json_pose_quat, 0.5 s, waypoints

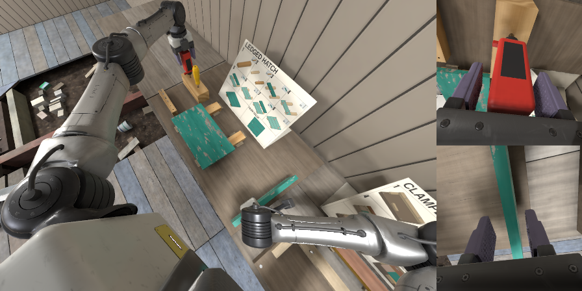R 279 -75 151, 29 -8 -96, -26 -96 0, 42. L 603 598 212, -2 -14 -99, 96 -26 2, 66. Base. Head 41 68. Camera 203 38 713, 28 25 -93, 66 -75 0
{"right": {"position": [0.279, -0.075, 0.151], "rotation": [0.018, 0.980, -0.132, 0.148], "gripper": 0.042}, "left": {"position": [0.603, 0.598, 0.212], "rotation": [0.052, 0.793, 0.605, -0.051], "gripper": 0.066}, "base": [0.000, 0.000, 0.000], "head": [0.719, 1.183]}

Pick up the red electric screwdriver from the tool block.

{"right": {"position": [0.278, -0.075, 0.151]}, "left": {"rotation": [0.051, 0.793, 0.605, -0.047], "gripper": 0.031}}
